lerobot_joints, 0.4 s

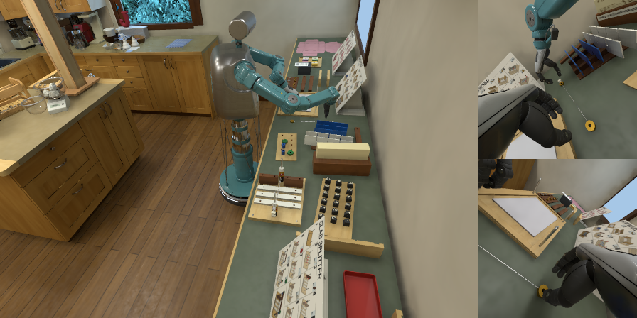R joints 60 37 -55 66 90 -65 -54, 561 -225 928, -1 0 -100, 38 93 0, 35, tips 15 21 125, 21 71 125, 4 71 125. L joints 72 -7 -92 103 31 -97 90, 353 -136 979, 0 1 -100, -97 26 0, 35, tips 15 -22 125, 21 -72 126, 4 -72 125. Torso joints 372. Base. Camera -107 -1742 1893, 3 77 -63, 99 -12 -9
{"right_j1.pos": 59.9, "right_j2.pos": 37.0, "right_j3.pos": -55.0, "right_j4.pos": 66.1, "right_j5.pos": 89.6, "right_j6.pos": -65.5, "right_j7.pos": -53.5, "right_grip.pos": 37, "right_thumb_x.pos": 15.0, "right_thumb_y.pos": 21.3, "right_thumb_z.pos": 124.6, "right_index_x.pos": 20.7, "right_index_y.pos": 71.5, "right_index_z.pos": 125.4, "right_middle_x.pos": 4.5, "right_middle_y.pos": 71.3, "right_middle_z.pos": 125.1, "left_j1.pos": 72.1, "left_j2.pos": -6.8, "left_j3.pos": -91.9, "left_j4.pos": 102.9, "left_j5.pos": 31.5, "left_j6.pos": -97.3, "left_j7.pos": 89.7, "left_grip.pos": 36, "left_thumb_x.pos": 15.1, "left_thumb_y.pos": -22.2, "left_thumb_z.pos": 124.7, "left_index_x.pos": 21.2, "left_index_y.pos": -71.8, "left_index_z.pos": 125.8, "left_middle_x.pos": 4.2, "left_middle_y.pos": -72.0, "left_middle_z.pos": 125.3, "t1.pos": 372.2, "forward.pos": 0.0, "left.pos": 0.0, "turn_left.pos": 0.0}

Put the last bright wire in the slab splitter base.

{"right_j1.pos": 59.7, "right_j2.pos": 33.4, "right_j3.pos": -55.2, "right_j4.pos": 58.2, "right_j5.pos": 90.5, "right_j6.pos": -65.2, "right_j7.pos": -61.2, "right_grip.pos": 37, "right_thumb_x.pos": 15.1, "right_thumb_y.pos": 21.2, "right_thumb_z.pos": 124.6, "right_index_x.pos": 20.6, "right_index_y.pos": 71.6, "right_index_z.pos": 125.4, "right_middle_x.pos": 4.5, "right_middle_y.pos": 72.0, "right_middle_z.pos": 125.1, "left_j1.pos": 59.5, "left_j2.pos": -10.0, "left_j3.pos": -93.0, "left_j4.pos": 91.8, "left_j5.pos": 18.7, "left_j6.pos": -90.2, "left_j7.pos": 83.3, "left_grip.pos": 36, "left_thumb_x.pos": 15.2, "left_thumb_y.pos": -22.0, "left_thumb_z.pos": 124.7, "left_index_x.pos": 21.2, "left_index_y.pos": -71.8, "left_index_z.pos": 125.8, "left_middle_x.pos": 4.2, "left_middle_y.pos": -72.0, "left_middle_z.pos": 125.3, "t1.pos": 370.9, "forward.pos": -0.1, "left.pos": -0.1, "turn_left.pos": 0.0}
